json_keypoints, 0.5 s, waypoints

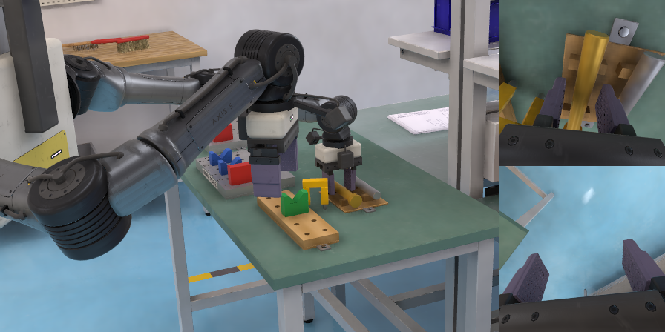R 576 -159 305, 0 0 -100, 0 -100 0, 94. L 555 482 34, 0 0 -100, 81 58 0, 41. Base. Camera 846 -1174 699, -27 90 -34, 96 27 -7
{"right": {"points": [575.8, -159.4, 425.0, 575.9, -102.5, 305.0, 575.8, -216.5, 305.0]}, "left": {"points": [554.1, 482.1, 154.3, 579.1, 499.4, 34.4, 529.9, 464.1, 34.3]}, "base": [0.0, 0.0, 0.000]}

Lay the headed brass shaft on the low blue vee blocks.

{"right": {"points": [575.9, -159.2, 425.0, 575.9, -102.3, 305.0, 575.9, -216.3, 305.1]}, "left": {"points": [554.0, 482.8, 149.0, 566.1, 490.8, 29.0, 542.8, 474.2, 29.0]}, "base": [-0.1, -0.1, 0.000]}
